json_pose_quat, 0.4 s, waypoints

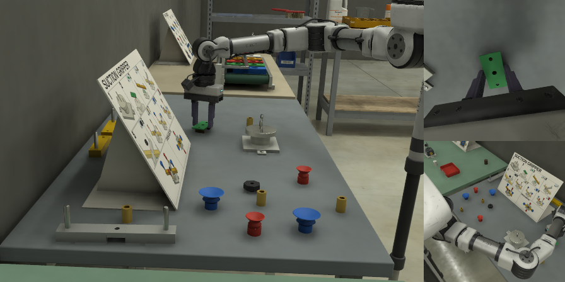R 753 -244 26, 0 0 -100, 94 -35 0, 39. Base. Camera 718 1227 452, 0 -95 -31, -100 -1 3
{"arm": {"position": [0.753, -0.244, 0.026], "rotation": [0.000, -0.822, -0.569, 0.001], "gripper": 0.039}, "base": [0.000, 0.000, 0.000]}

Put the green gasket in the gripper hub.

{"arm": {"position": [0.752, -0.244, 0.072], "gripper": 0.000}}
